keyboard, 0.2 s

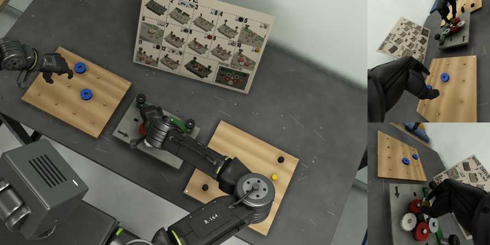R -13 1284 484, -1 100 2, -29 -2 96, 6, tips 13 26 104, 14 52 105, 6 38 53, -8 36 47, -18 35 43. L -279 1249 611, 0 100 0, -95 0 -31, 28, tips 12 -12 104, 12 -67 105, 5 -37 62, -8 -34 55, -18 -33 50. Base. Camera 1396, 7 93 36, 100 -8 0

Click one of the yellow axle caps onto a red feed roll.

R> a2 f7 w2 x6
